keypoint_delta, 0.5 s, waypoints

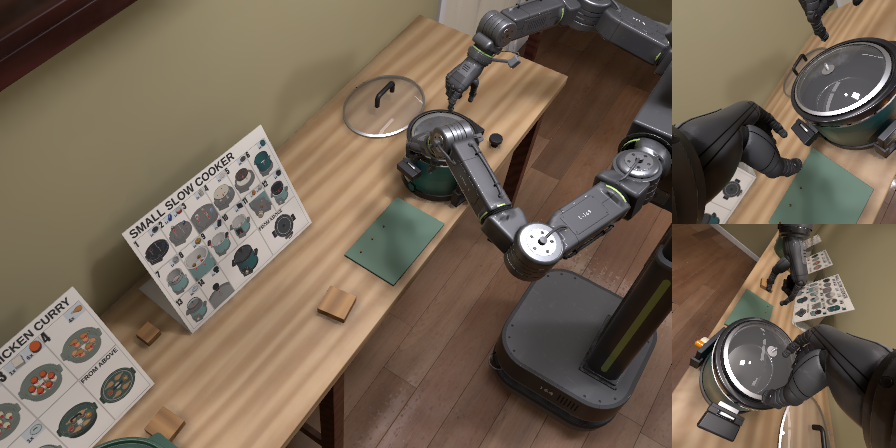R 308 1171 1260, 1 100 -1, -81 0 -59, 36, tips 13 5 104, 13 71 105, 5 36 62, -8 34 56, -18 33 50. L 206 1200 1088, 1 100 1, 49 0 -87, 22, tips 13 -15 105, 13 -63 105, 5 -36 62, -8 -34 55, -18 -33 50. Base. Camera 1399, 0 80 60, 100 0 0

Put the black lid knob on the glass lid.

R632635588473500515525500487t500504500i500499500m500500501r500500500l500500500 L500500500499500499499500499t499500500i500500500m500500500l500500500 B500500500
